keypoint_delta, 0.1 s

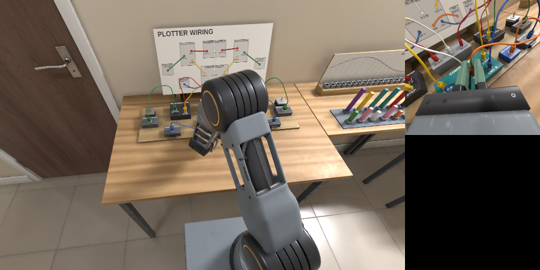R 84 594 563, 46 23 86, 88 0 -47, 11. Base. Head -7 52. Camera 692, 0 78 62, 100 0 0

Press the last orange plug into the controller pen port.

R504514507509498495490498505 B500500500
